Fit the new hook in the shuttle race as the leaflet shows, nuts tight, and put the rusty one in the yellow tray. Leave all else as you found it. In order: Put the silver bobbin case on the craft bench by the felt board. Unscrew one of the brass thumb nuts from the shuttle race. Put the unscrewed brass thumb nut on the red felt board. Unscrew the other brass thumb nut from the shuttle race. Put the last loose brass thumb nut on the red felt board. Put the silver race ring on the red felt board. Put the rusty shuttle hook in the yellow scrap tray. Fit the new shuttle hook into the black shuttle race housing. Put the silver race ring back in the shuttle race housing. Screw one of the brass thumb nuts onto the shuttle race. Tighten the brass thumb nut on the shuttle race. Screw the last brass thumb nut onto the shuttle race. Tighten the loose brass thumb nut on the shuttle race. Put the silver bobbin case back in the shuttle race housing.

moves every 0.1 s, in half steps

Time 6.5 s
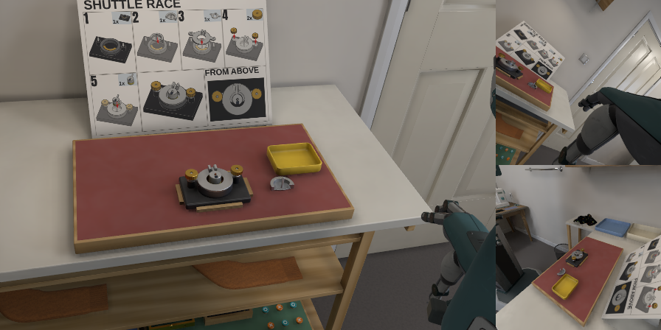C538 R576628375497588547505453588096t515488623i521606624m504606625e580532387

hold
R492494506500496500500
R480484517498492499500
R469476527498488499500
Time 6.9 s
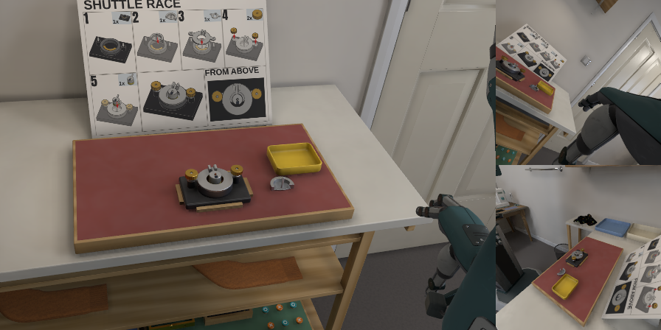C538 R574626377495588547501453588096t515488623i521606624m504606625e578529388

R461470533498486499500
R456468535498484499500
R453464539498484499500
R450462544498484499500
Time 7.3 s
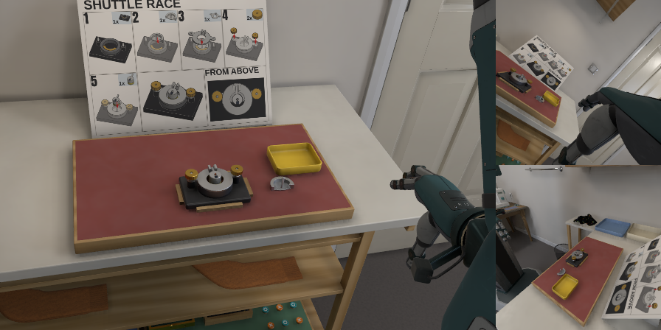C538 R565619384491589545491455589096t515488623i521606624m504606625e569516388

R447458545498484499500
R442456548498484499500
R440452549499484498500
R439452551499484498500
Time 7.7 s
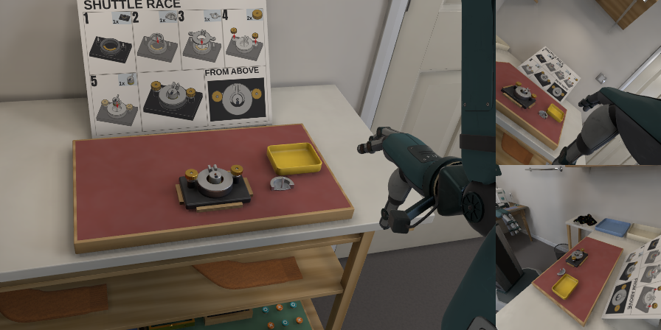C538 R553610394487590542481456588096t515488623i521606624m504606625e561498386

R437450552498486499500
R434448554498486499500
R432446555496486499500
R432448555497486497500
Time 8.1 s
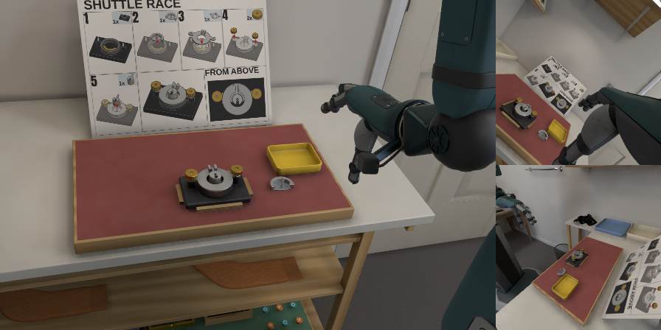C538 R539600406484591539472458586096t515488623i521606624m504606625e555480378

R432448555499488498500
R434448554498490499500
R432448555498490499500
R432448555499490498500
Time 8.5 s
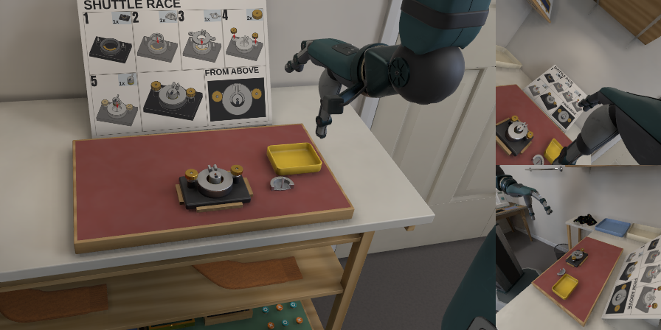C538 R526590417482591537464460584096t515488623i521606624m504606625e552466370

R432448553499490498500
R435448552498492499500
R437450551498492499500
R440452549499492498500
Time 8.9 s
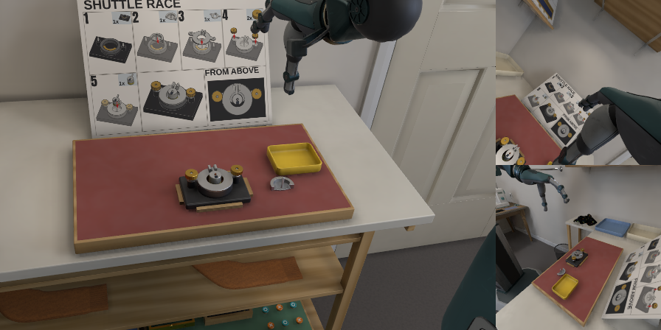C538 R514581426482592534460461583096t515488623i521606624m504606625e550459363

R440454547499494498500
R443458544498494499500
R446458543498494499500
R451462538
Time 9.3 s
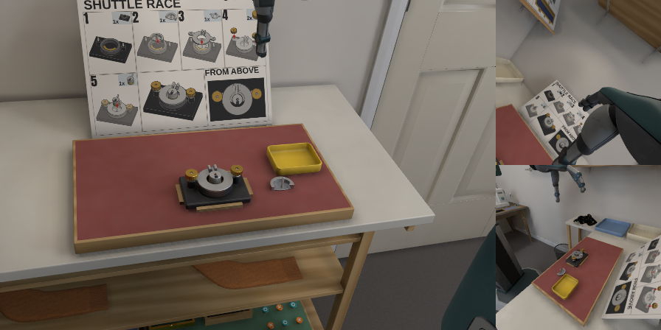C538 R503572435482593532455463581096t515488623i521606624m504606625e549456360

R456464537499496498500
R459470532499496498500
R465472527
R476482518500498500500
